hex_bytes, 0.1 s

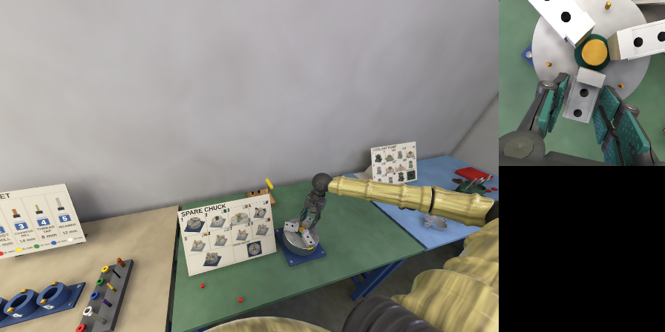R 300 705 542, -9 99 -10, -71 0 71, 44. Base. Camera 833, 0 57 82, 100 0 0

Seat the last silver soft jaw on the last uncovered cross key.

80080080080080080090E800800800
